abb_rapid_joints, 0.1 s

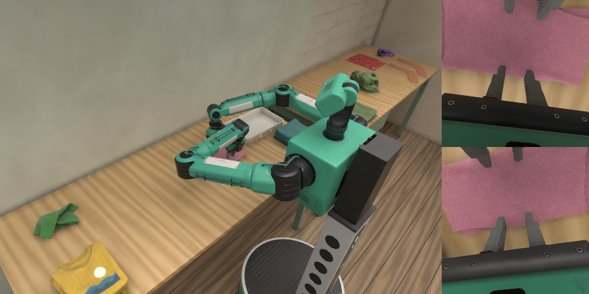R joints 89 7 -102 67 104 -84 -120, 627 27 856, -21 0 -98, 2 100 0, 30. L joints 77 24 -89 109 65 -89 84, 532 27 856, 20 0 -98, -2 -100 0, 30. Torso joints 593. Base. Camera -313 1024 1946, 53 -58 -62, -70 -71 6
T_ROB_R: MoveAbsJ [88.6,6.8,-102.4,67.4,104.0,-83.9,-120.2], vmax, fine, tool0;
T_ROB_R: g_MoveTo 30.2;
T_ROB_L: MoveAbsJ [77.0,23.9,-89.3,109.0,65.3,-88.5,84.1], vmax, fine, tool0;
T_ROB_L: g_MoveTo 30.1;
Set_torso [593.4];
Set_base [0.0,0.0,0.0];

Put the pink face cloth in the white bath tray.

T_ROB_R: MoveAbsJ [87.5,6.2,-103.2,66.5,103.4,-82.8,-121.5], vmax, fine, tool0;
T_ROB_L: MoveAbsJ [75.4,23.9,-89.9,108.6,63.5,-87.5,85.6], vmax, fine, tool0;
Set_torso [594.7];
Set_base [0.0,0.1,0.0];
